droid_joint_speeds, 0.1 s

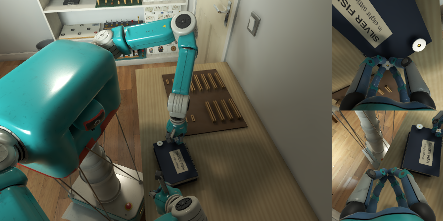R joints 66 42 -52 84 114 -99 47, 421 -138 876, -52 38 -76, 85 24 -46, 5, tips 0 -9 124, 9 0 123, 0 9 124, -9 0 123. L joints 104 44 -107 112 97 -58 127, 399 121 818, 0 -1 -100, -72 -69 1, 13, tips 0 13 123, 13 0 123, 0 -13 123, -14 0 122. Torso joints 365. Base. Camera 526 -369 1549, -22 64 -74, 94 33 0

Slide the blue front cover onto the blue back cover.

[0.00, 0.00, 0.00, 0.00, 0.00, 0.00, 0.00, 0.96, 0.000, 0.000, 0.000, 0.000, 0.000, 0.000, 0.000, 0.000, 0.000, 0.000, 0.000, 0.000, 0.08, -0.04, -0.09, -0.02, 0.06, 0.07, -0.47, 1.00, 0.000, 0.000, 0.000, 0.000, 0.000, 0.000, 0.000, 0.000, 0.000, 0.000, 0.000, 0.000, 0.000, 0.000, 0.000, 0.00]
